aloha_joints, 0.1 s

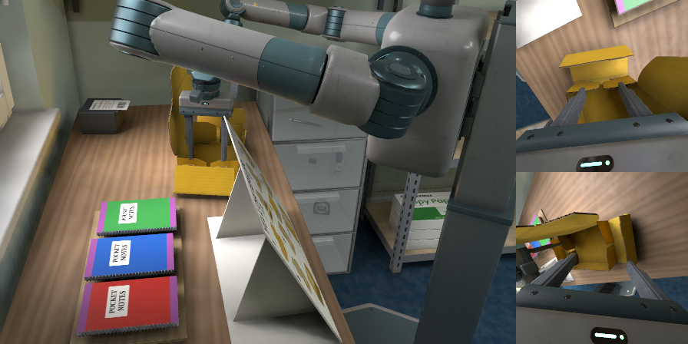R joints 75 43 -67 85 -72 89 -138, 632 -193 939, -17 52 -84, -5 -85 -52, 115. L joints 105 20 -118 109 -84 64 18, 540 59 862, 1 0 -100, 92 39 1, 74. Torso joints 658. Base. Camera -84 1063 1492, 37 -78 -50, -90 -44 3
[1.831, 0.349, -2.059, 1.906, -1.464, 1.123, 0.306, 0.58, 1.307, 0.750, -1.170, 1.492, -1.250, 1.547, -2.412, 0.90, 0.658, 0.000, 0.000, 0.000]

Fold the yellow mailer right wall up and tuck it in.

[1.816, 0.349, -2.067, 1.898, -1.473, 1.113, 0.302, 0.59, 1.279, 0.734, -1.128, 1.405, -1.239, 1.566, -2.731, 0.92, 0.658, 0.000, 0.000, 0.000]
